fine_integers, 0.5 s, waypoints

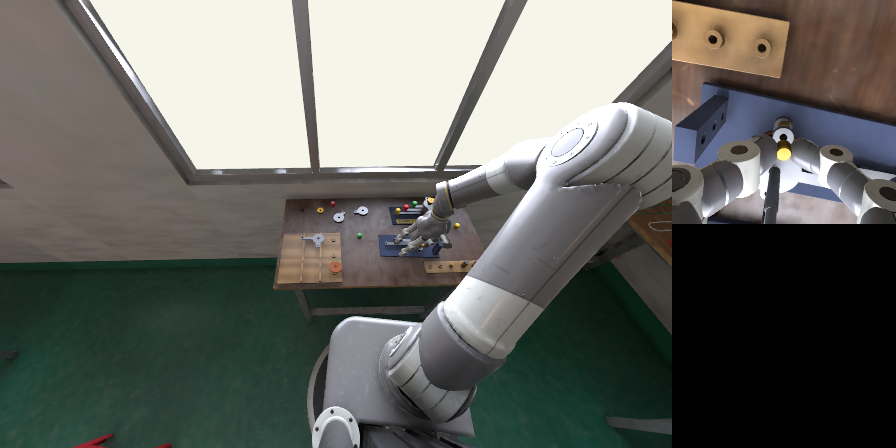R 505 -133 837, 0 -2 -100, -24 97 -2, 7, tips 0 -16 175, 30 98 175, 0 14 177, -30 95 176. Base. Camera 13 164 1595, 59 6 -81, 10 -100 0
50518,-13295,83657,-3747,31187,-310,690,0,-1642,17532,3035,9774,17548,0,1378,17733,-3034,9489,17594,0,0,0

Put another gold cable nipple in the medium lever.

50596,-13278,83064,-3645,31189,-309,0,0,-999,17319,3034,9739,17565,0,314,17337,-3034,9469,17602,17,0,-3
